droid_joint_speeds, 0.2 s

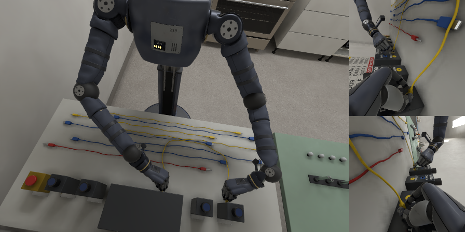R joints 55 14 -85 64 82 -15 -72, 623 74 41, 62 18 -76, -11 98 14, 0, tips 25 40 123, 16 57 125, 7 45 63, -10 43 56, -22 41 51. L joints 31 39 -19 55 94 -66 -134, 619 373 43, 64 -7 -77, 10 99 0, 0, tips 15 -39 123, 16 -58 125, 7 -45 63, -11 -43 56, -22 -42 51. Torso joints 817. Base. Camera 698 86 850, -49 -1 -87, -14 99 7

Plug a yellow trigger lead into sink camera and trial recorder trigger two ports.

[0.00, 0.00, 0.02, 0.00, 0.07, -0.02, -0.11, 0.99, 0.000, 0.000, 0.000, 0.000, 0.000, 0.000, 0.000, 0.000, 0.000, 0.000, 0.000, 0.000, 0.000, 0.000, 0.000, 0.00, 0.00, 0.00, 0.00, 0.00, 0.00, 0.00, 1.00, 0.000, 0.000, 0.000, 0.000, 0.000, 0.000, 0.000, 0.000, 0.000, 0.000, 0.000, 0.000, 0.000, 0.000, 0.000, 0.000, 0.000, 0.000, 0.00]
